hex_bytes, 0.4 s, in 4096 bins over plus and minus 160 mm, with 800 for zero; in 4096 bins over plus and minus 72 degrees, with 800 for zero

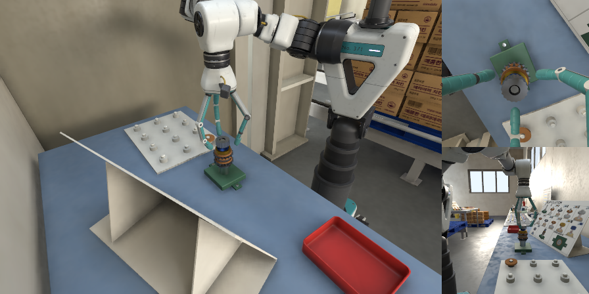R -16 354 549, 0 100 0, -95 0 32, 68, tips 0 -40 200, 35 20 200, -35 20 200. Base. Camera 490, -3 57 82, 100 6 0

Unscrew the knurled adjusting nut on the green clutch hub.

7FE80580E800800800CCF8008D180174979A8018B4798801800800800
